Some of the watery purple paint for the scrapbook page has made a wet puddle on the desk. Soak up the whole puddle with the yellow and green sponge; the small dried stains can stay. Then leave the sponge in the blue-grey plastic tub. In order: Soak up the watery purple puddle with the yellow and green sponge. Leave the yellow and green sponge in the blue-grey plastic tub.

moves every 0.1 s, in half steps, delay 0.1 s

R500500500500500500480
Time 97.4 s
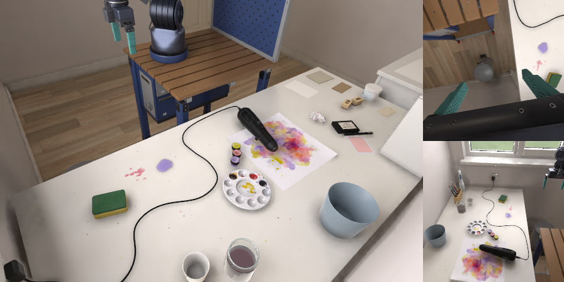C543 R434596463500600500561500421110e452466564

R501506487
R502514466500502500500
R502528436500504500500
R502540405500508500500
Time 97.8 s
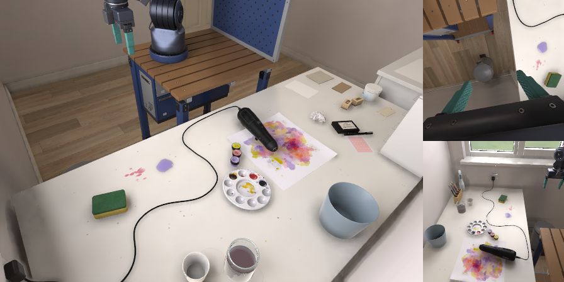C543 R434598459500600500561500421090e451466560

R501550383500510500500
R502556370500512500500
R502558366500512500500
R503560361500512500500
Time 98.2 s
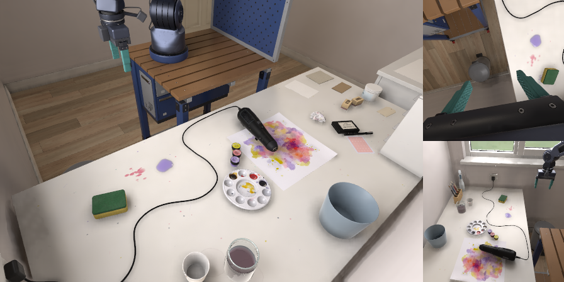C543 R434604443500600501557500418090e449469544

R503560361498512499500
R503560361497512501500
R503560361497514501500
R503560361499514502500
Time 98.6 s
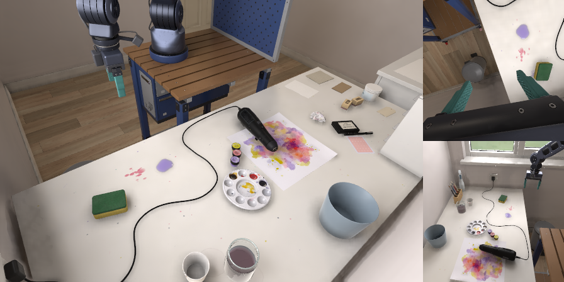C543 R434613422500600501552500414090e446476522

R503560361500514500500
R503560361500514500500
R504560362498514499500
R504560362497514501500
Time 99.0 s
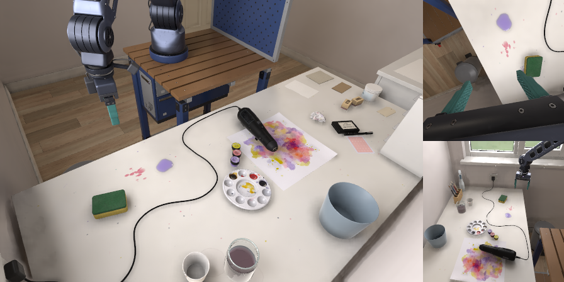C543 R435623401500600501545501411090e445486502

R504560362497512501500
R503562361497512501500
R502568366498512499500
R501576372500512500500
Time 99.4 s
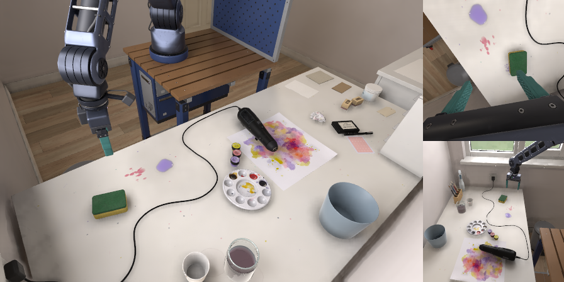C543 R435632380500600500539500408090e445500484

R501590386500512500500
R502602405499510502500
R502602431
R501590456497504501500
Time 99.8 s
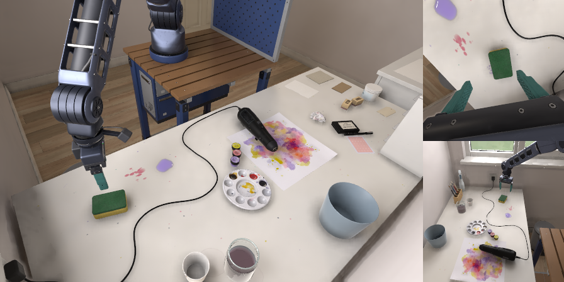C543 R435646363500600501533501406090e446516468

R499564478
R501538491
hold
hold
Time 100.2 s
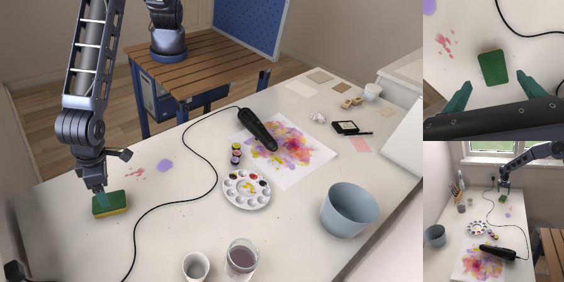C543 R435656358500600500532500405090e446526461

hold
hold
R500520500
R498542499
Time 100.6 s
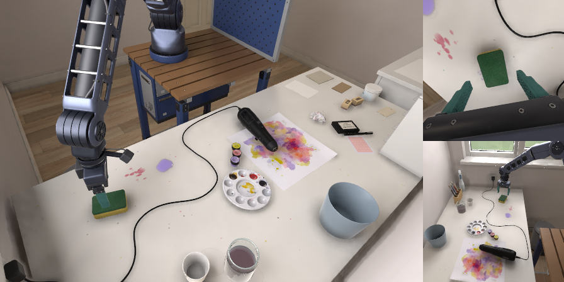C543 R435656358500600500532500405090e446526461

R498568499
R498578499500498500500
R500574500
R500564500
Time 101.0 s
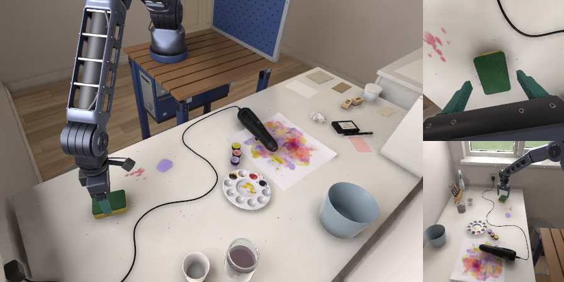C543 R435667358500600500532500405090e445532457

R500540500
R500524500
hold
R500502500500500500460
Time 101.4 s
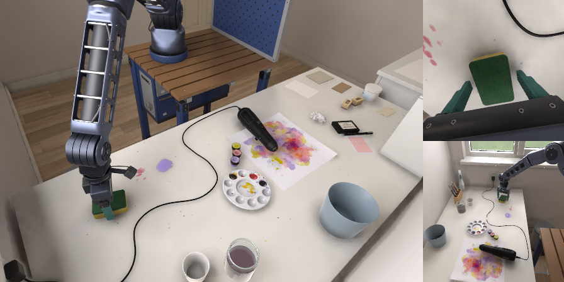C543 R435672358500600500533500406090e445535455

R500500500500500500460
R500500500500500500460
hold
R500500500500500500471
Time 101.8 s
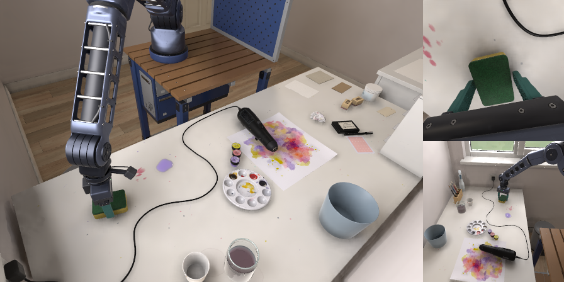C543 R435672358500600500533500406055e445535455

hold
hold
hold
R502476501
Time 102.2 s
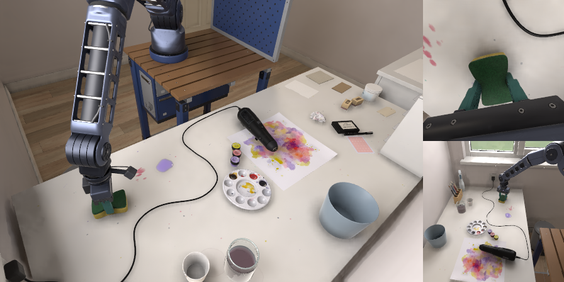C543 R435672358500600500533500406048e445535455

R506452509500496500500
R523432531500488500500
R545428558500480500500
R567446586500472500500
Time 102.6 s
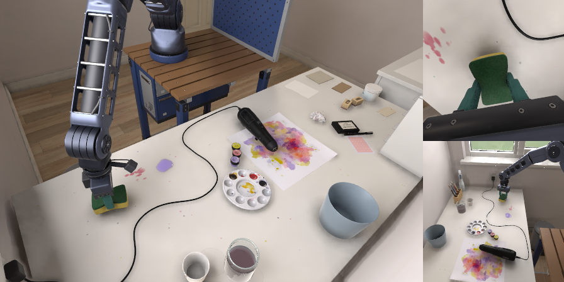C543 R437666360500600500536500407053e445531458

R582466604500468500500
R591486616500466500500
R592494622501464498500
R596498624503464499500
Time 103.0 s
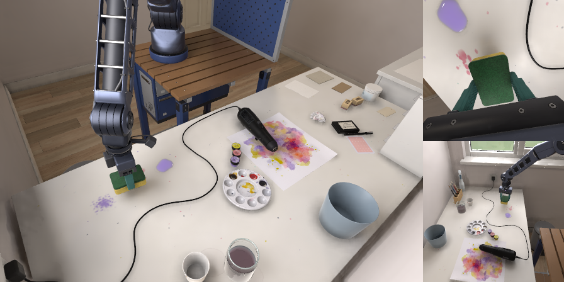C543 R449660376500600499550500414063e450518467

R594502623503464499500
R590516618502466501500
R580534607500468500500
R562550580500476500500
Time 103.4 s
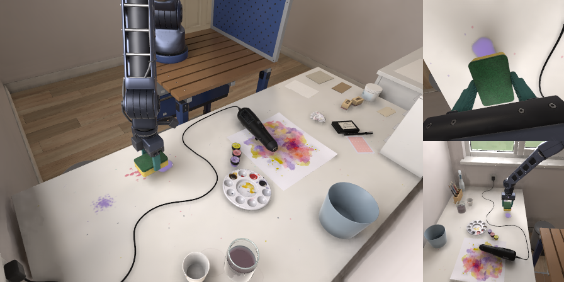C543 R465662396500600500567500426049e456507476

R537560551500482500500
R519558523
R508550510
R503532502
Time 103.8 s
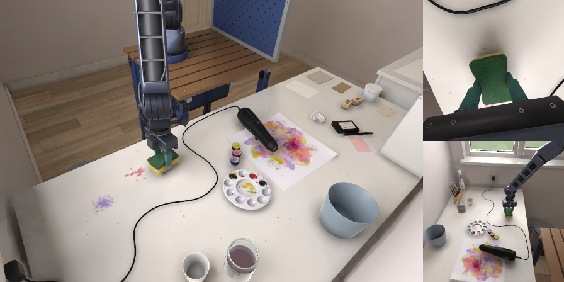C543 R470671402500600500573500432047e458510473

hold
R500506500
hold
hold
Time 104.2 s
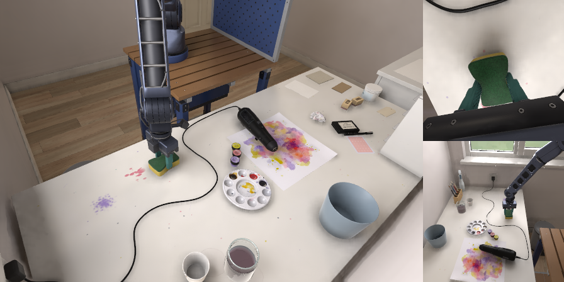C543 R470673402500600500573500432048e459511473

hold
R502502489
R505504480
R516504477
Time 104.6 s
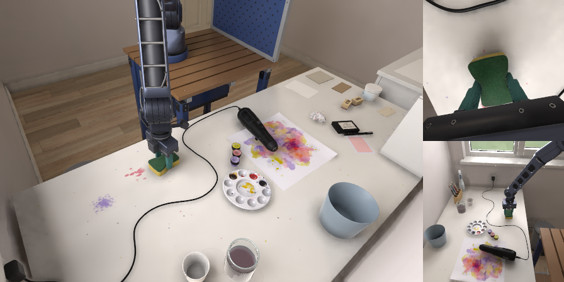C543 R470673402500600500573500432048e459511472

R527504483
R527502498
R521502515
R506502529
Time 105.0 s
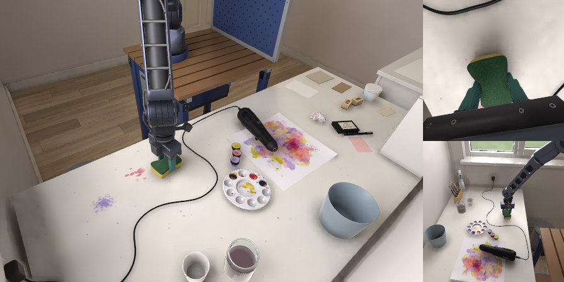C543 R473673400500600500573500432048e461512471

R492502540
R474502538
R464502532
R459502517
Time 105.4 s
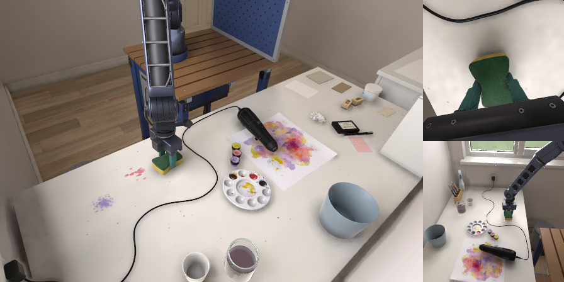C543 R472673405500600499573500432048e461510473

R460502504
R466502486
R478502475
R494502464
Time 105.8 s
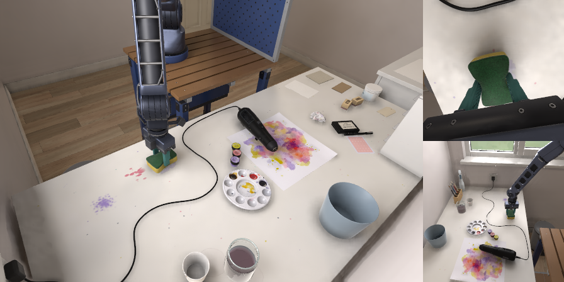C543 R466673405500600500573500432048e457509474

R508502460
R523502462
R535502470500500500500
R536502491
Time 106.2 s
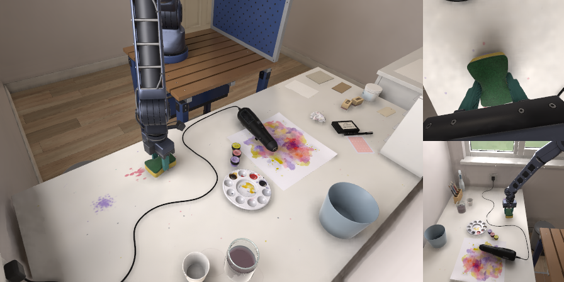C543 R467673400500600500573500432048e457512472

R533502508
R521502515
hold
hold
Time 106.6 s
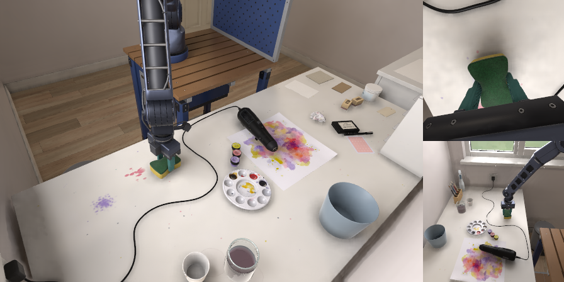C543 R472673400500600500573500432048e460512472

R502502504
hold
hold
R503478502
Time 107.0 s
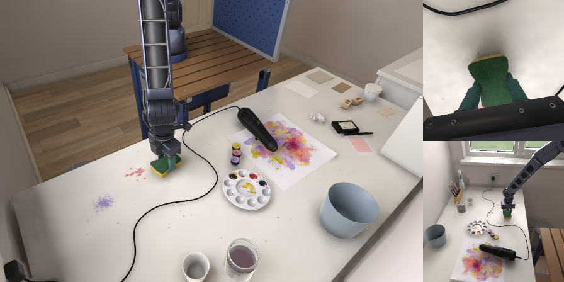C543 R472673400500600500573500432048e460512472

R507450500
R516412496500496500500
R528386489500492500500
R555380479497484501500
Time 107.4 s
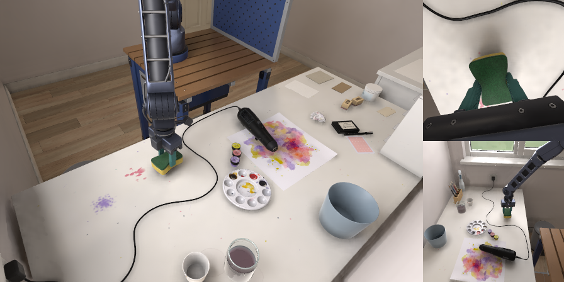C543 R474663400500600500574500433047e460506477

R581388470496476502500
R607406462495468504500
R621424459495464504500
R633436455493462503500
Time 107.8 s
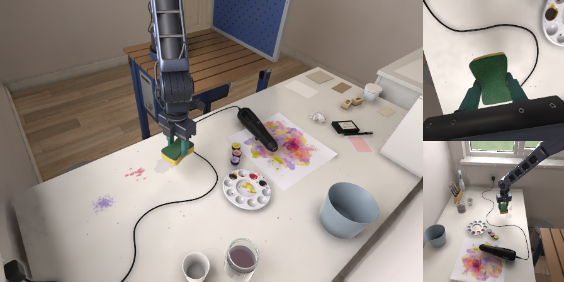C543 R485649396499600498582500442047e464501482

R639444453493460503500
R641448453492458502500
R640450452492456502500
R641454453492456502500
